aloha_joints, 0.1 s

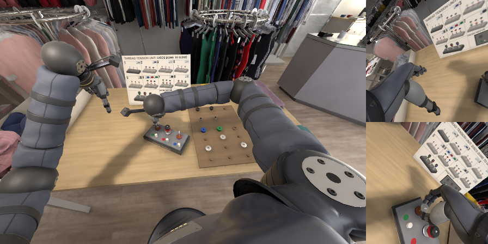R joints 83 35 -91 111 46 -88 92, 548 -113 85, 0 0 -100, 97 -25 0, 21, tips 14 29 125, 23 65 125, 7 64 125, -10 42 58, -22 41 53. L joints 67 6 -38 92 24 -111 41, 609 47 238, 0 0 -100, -100 0 0, 96, tips 15 12 123, 21 -106 124, 4 -106 125, -13 -107 122, -28 -104 102. Torso joints 653. Base. Camera 120 -38 543, 59 -32 -74, -47 -88 0
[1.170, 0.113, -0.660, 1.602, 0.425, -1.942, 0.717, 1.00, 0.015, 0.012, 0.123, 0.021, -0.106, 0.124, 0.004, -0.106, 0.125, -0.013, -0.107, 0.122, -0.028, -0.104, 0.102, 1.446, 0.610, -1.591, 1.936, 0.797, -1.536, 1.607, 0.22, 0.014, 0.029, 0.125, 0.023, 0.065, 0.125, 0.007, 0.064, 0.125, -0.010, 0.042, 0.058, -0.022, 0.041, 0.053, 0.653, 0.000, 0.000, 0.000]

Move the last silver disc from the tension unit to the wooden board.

[1.170, 0.114, -0.660, 1.602, 0.425, -1.942, 0.717, 1.00, 0.015, 0.012, 0.123, 0.021, -0.106, 0.124, 0.004, -0.106, 0.125, -0.013, -0.107, 0.122, -0.028, -0.104, 0.102, 1.458, 0.612, -1.578, 1.939, 0.814, -1.547, 1.597, 0.06, 0.016, 0.036, 0.122, 0.023, 0.063, 0.124, 0.007, 0.060, 0.124, -0.010, 0.042, 0.058, -0.021, 0.041, 0.052, 0.653, 0.000, 0.000, 0.000]
